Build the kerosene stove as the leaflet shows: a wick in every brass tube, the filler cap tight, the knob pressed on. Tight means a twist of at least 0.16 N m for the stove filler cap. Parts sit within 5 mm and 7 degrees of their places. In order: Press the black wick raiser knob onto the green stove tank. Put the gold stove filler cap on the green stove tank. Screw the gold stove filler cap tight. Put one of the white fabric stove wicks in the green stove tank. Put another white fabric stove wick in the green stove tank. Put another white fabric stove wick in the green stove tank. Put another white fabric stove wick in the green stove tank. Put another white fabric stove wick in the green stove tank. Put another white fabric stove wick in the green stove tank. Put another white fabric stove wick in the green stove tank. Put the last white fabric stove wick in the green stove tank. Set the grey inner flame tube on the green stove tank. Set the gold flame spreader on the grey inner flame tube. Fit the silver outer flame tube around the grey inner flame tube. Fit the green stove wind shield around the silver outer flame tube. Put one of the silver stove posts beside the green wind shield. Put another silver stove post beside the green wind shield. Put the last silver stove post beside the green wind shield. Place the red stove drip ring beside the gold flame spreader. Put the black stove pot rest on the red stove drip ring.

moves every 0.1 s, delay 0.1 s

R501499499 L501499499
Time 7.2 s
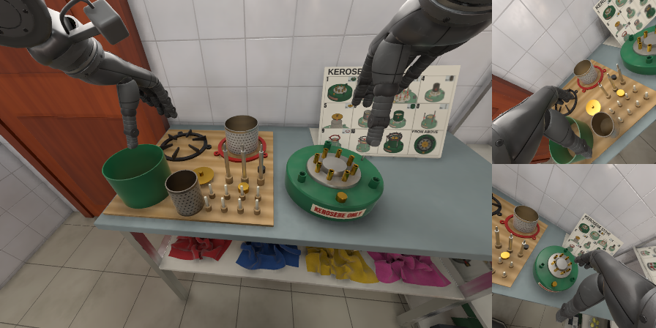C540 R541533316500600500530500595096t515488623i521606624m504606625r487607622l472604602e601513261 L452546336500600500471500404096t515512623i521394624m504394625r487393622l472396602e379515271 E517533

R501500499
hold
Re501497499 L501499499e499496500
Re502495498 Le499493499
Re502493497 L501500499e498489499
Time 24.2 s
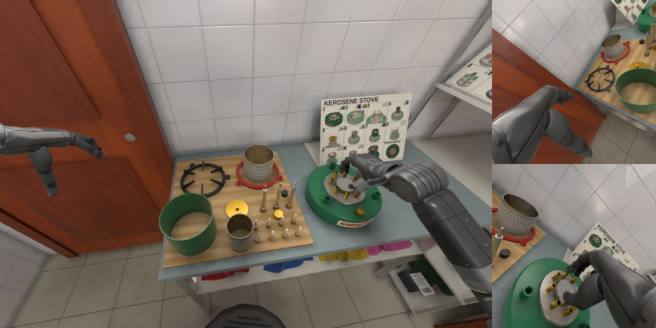C545 R579619354502597525481475595037t515520625i524573626m506573625r490540567l478539560e616606252 L403581326500600501466500406096t515512623i521394624m504394625r487393622l472396602e368583252 E505545

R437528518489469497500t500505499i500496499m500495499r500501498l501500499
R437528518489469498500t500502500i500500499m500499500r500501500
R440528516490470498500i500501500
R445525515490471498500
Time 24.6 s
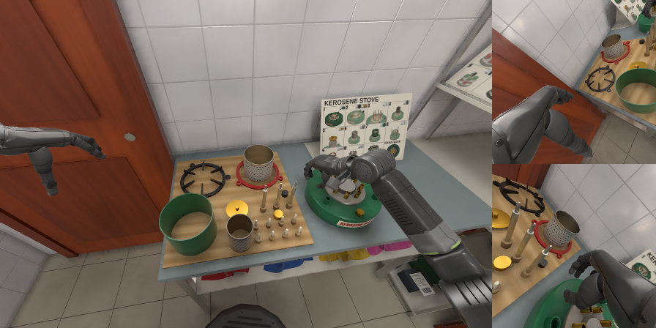C545 R556630360499599511444490583033t515523624i524570625m506571625r490540566l479539559e608606269 L403581326500600500466500406096t515512623i521394624m504394625r487393622l472396602e368583251 E505545

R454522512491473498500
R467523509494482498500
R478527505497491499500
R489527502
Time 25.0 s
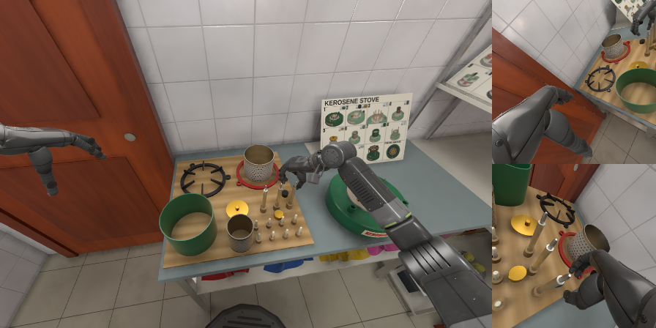C545 R540638364500600501423500564035t515522625i524572625m507571625r490541566l479539559e595605283 L403581326500600500466500406096t515512623i521394624m504394625r487393622l472396602e368583251 E505545

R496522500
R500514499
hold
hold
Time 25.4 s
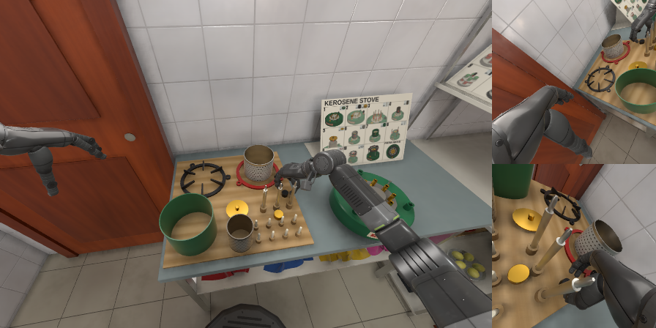C545 R537647365501600500422501562035t515522625i524572625m507571625r490541566l479539559e591608283 L403581326500600500466500406096t515512623i521394624m504394625r487393622l472396602e368583251 E505545

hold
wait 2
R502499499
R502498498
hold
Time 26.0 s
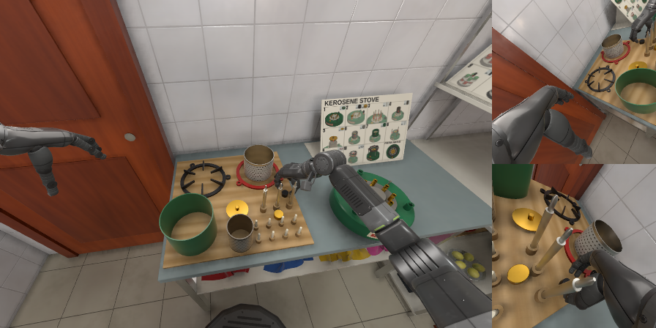C545 R537647365501600500422500562035t515522625i524572625m507571625r490541566l479539559e592608283 L403581326500600500466500406096t515512623i521394624m504394625r487393622l472396602e368583251 E505545

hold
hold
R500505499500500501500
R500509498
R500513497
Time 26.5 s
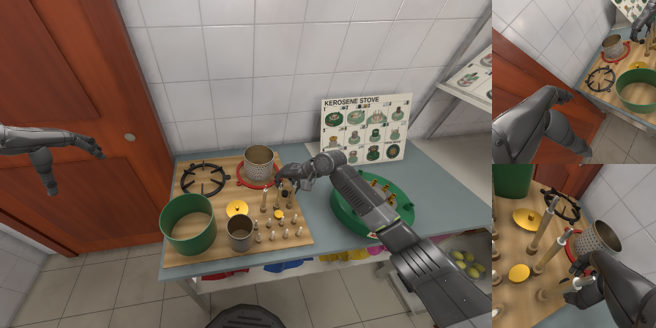C545 R537647365500600500422500562035t515522625i524572625m507571625r490541566l479539559e592608283 L403581326500600500466500406096t515512623i521394624m504394625r487393622l472396602e368583251 E505545

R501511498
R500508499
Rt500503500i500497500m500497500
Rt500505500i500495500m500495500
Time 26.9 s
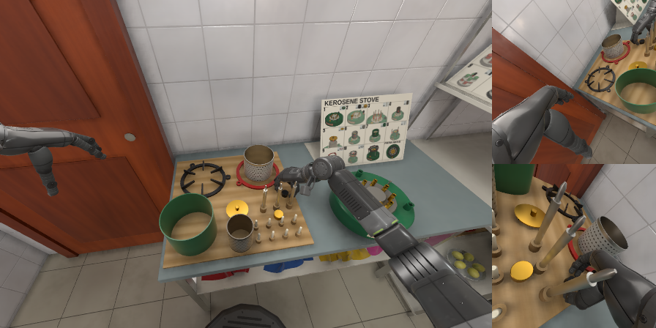C545 R537652364500600500422500562035t515522625i524572625m507571625r490541566l479539559e591610282 L403581326500600500466500406096t515512623i521394624m504394625r487393622l472396602e368583251 E505545

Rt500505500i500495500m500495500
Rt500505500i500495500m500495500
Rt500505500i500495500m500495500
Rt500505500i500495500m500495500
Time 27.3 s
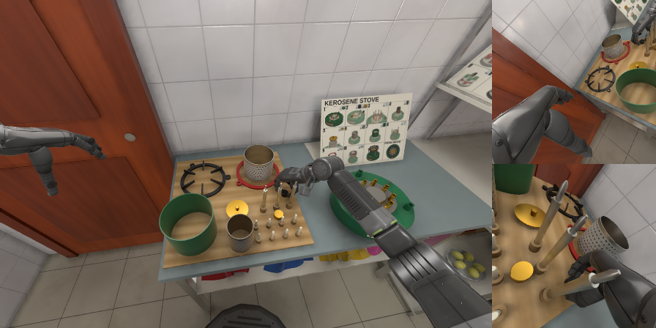C545 R537652364500600500422500562024t515527625i524566625m506566625r490541566l479539559e591610282 L403581326500600500466500406096t515512623i521394624m504394625r487393622l472396602e368583251 E505545

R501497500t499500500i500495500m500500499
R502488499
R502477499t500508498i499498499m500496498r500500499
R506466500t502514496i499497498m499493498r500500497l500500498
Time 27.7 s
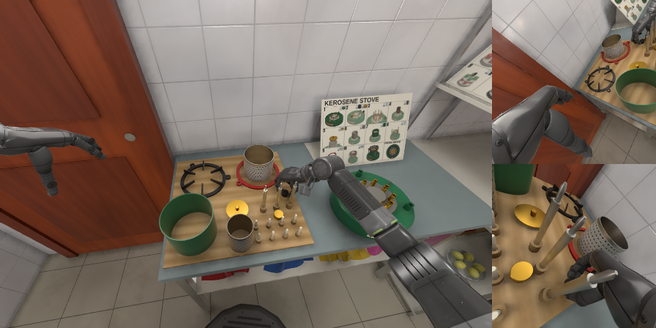C545 R537651364500600500422500562021t515527625i524561626m507565625r490541566l479539559e591609282 L403581326500600500466500406096t515512623i521394624m504394625r487393622l472396602e368583251 E505545

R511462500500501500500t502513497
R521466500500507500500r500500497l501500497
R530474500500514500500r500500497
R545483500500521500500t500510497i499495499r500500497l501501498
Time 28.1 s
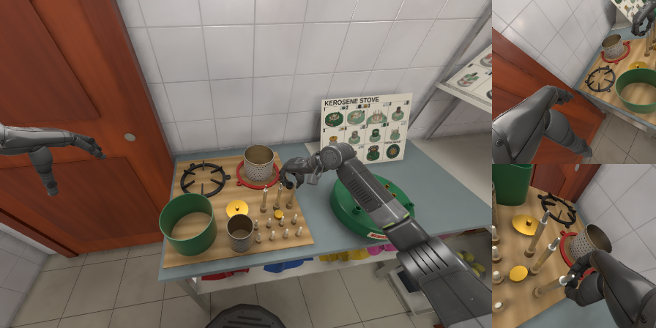C545 R541638364500600500423500564019t516529624i524562625m506564625r490540563l479539557e595605283 L403581326500600500466500406096t515512623i521394624m504394625r487393622l472396602e368583251 E505545

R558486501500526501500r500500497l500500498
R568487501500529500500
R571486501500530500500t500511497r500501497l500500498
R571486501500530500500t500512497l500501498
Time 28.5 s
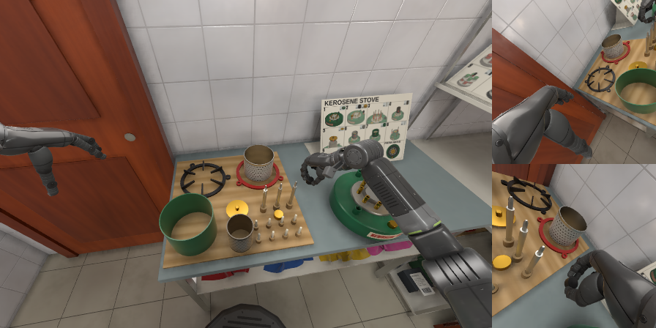C545 R557633365499600500443499582019t516529624i524562625m506564625r490540560l479540555e605604276 L403581326500600500466500406096t515512623i521394624m504394625r487393622l472396602e368583251 E505545

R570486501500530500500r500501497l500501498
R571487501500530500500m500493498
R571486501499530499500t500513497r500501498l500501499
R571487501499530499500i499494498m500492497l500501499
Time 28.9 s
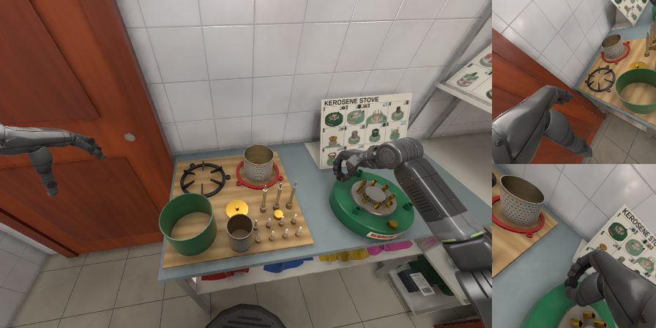C545 R587627365499600501484499599019t515529624i523562625m506564625r490541557l479540552e613600269 L403581326500600500466500406096t515512623i521394624m504394625r487393622l472396602e368583251 E505545

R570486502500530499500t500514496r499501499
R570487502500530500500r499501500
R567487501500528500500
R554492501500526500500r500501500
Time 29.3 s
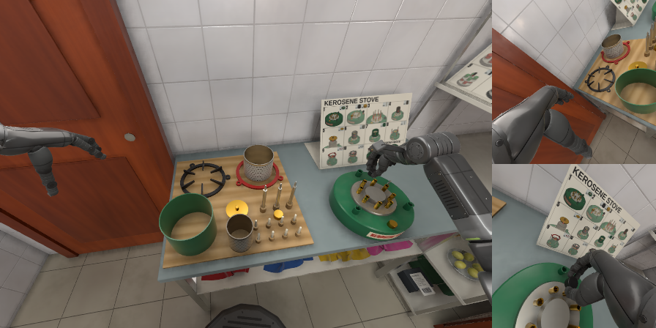C545 R610623366500600500519500598018t515530625i523562625m506564625r490542556l478541551e617596267 L403581326500600500466500406096t515512623i521394624m504394625r487393622l472396602e368583251 E505545

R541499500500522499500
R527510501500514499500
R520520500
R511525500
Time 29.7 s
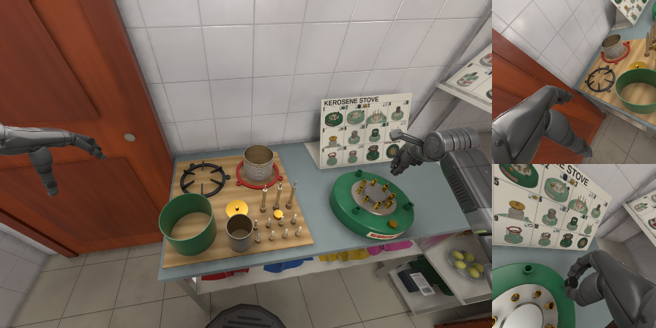C545 R631622366499600500550500586018t515530624i523562625m506564625r490543556l478541551e617594269 L403581326500600500466500406096t515512623i521394624m504394625r487393622l472396602e368583251 E505545

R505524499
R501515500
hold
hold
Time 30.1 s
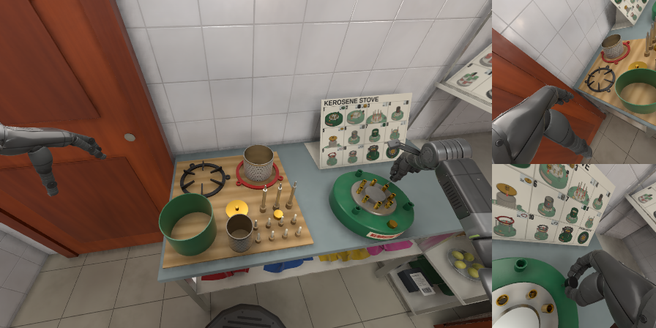C545 R634630366500600500551500586018t515530624i523562625m506564625r490543556l478541551e616596268 L403581326500600500466500406096t515512623i521394624m504394625r487393622l472396602e367583251 E505545

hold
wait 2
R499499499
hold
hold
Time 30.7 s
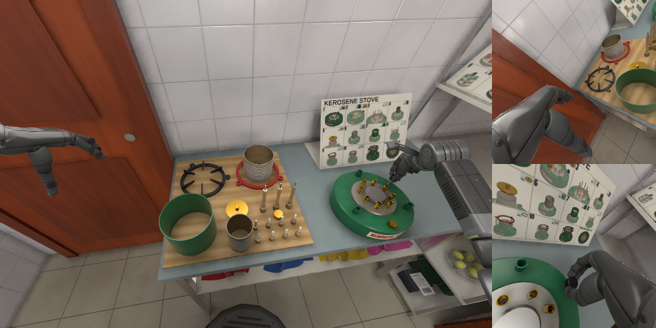C545 R634631367500600500551500586018t515530624i523562625m506564625r490543556l478541551e616596268 L403581326500600500466500406096t515512623i521394624m504394625r487393622l472396602e368583251 E505545

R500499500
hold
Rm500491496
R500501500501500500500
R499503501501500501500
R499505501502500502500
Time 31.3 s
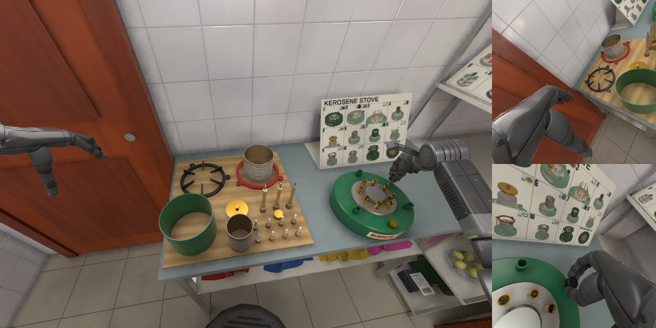C545 R633631367500600500551500586018t515529625i523561625m506564625r490543556l478541551e616596268 L403581326500600500466500406096t515512623i521394624m504394625r487393622l472396602e368583251 E505545

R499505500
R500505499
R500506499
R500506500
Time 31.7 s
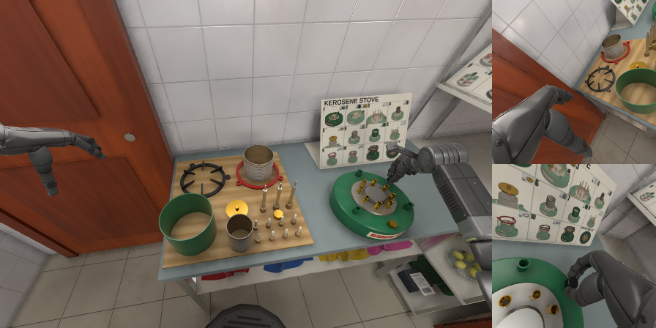C545 R633633367498600502551499586018t515529625i523561625m506564625r490543556l478541551e616597267 L403581326500600500466500406096t515512623i521394624m504394625r487393622l472396602e368583251 E505545

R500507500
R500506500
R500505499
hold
